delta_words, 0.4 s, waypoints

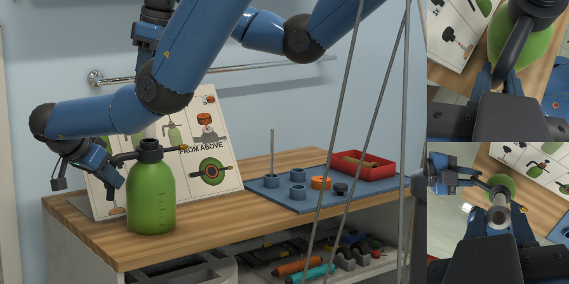R -146 250 1459, -20 98 7, 34 0 94, 38. L -221 465 1414, 45 71 54, 75 3 -66, 21. Base. Camera 594, 0 26 97, 100 1 0

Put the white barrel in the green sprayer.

R left 2 down 6 tipaway 0 close 38 L right 0 tipaway 0 close 21 B500500500
